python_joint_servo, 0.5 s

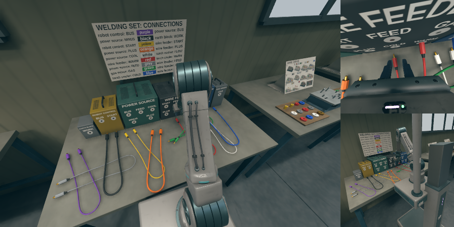R joints 3 32 -15 107 34 24 -43, 617 -124 73, 37 0 -93, -1 -100 0, 29. Torso joints 512. Base. Camera 3 126 680, 71 -21 -67, -29 -96 0
arm.servo_j([0.049, 0.559, -0.264, 1.872, 0.594, 0.416, -0.744])
arm.gripper.move(0.029)
torso.move(0.512)
base.move(0.000, 0.000, 0.000)

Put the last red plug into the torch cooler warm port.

arm.servo_j([0.006, 0.560, -0.286, 1.882, 0.579, 0.422, -0.694])
base.move(0.000, 0.000, -0.001)
